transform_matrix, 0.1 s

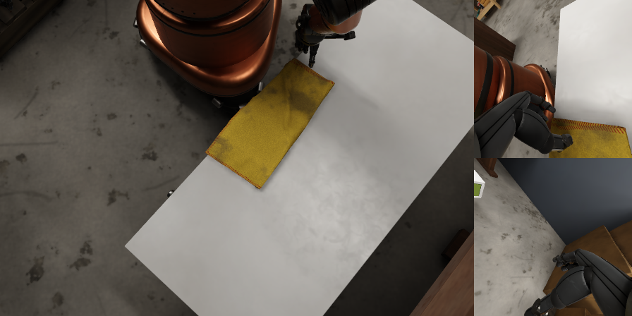R 428 -169 709, -1 0 -100, 100 0 -1, 81, tips 13 -10 103, 18 89 104, 3 90 105, -11 90 102. L 33 394 497, 28 29 -91, 57 71 41, 30, tips 13 -10 104, 13 -69 105, 6 -36 62, -9 -34 56. Camera 595 685 1678, -18 -20 -96, -66 75 -3
right matrix: 0.000 1.000 -0.006 0.428 1.000 0.000 0.005 -0.169 0.005 -0.006 -1.000 0.709; gripper: 0.081; thumb: 0.013 -0.010 0.103; index: 0.018 0.089 0.104; middle: 0.003 0.090 0.105; ring: -0.011 0.090 0.102
left matrix: -0.771 0.571 0.283 0.033 0.636 0.714 0.292 0.394 -0.036 0.405 -0.914 0.497; gripper: 0.030; thumb: 0.013 -0.010 0.104; index: 0.013 -0.069 0.105; middle: 0.006 -0.036 0.062; ring: -0.009 -0.034 0.056

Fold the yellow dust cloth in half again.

right matrix: 0.000 1.000 -0.006 0.427 1.000 0.000 0.004 -0.169 0.004 -0.006 -1.000 0.709
left matrix: -0.897 0.419 0.139 0.036 0.439 0.880 0.181 0.397 -0.047 0.224 -0.974 0.492; middle: 0.006 -0.037 0.062; ring: -0.009 -0.034 0.055
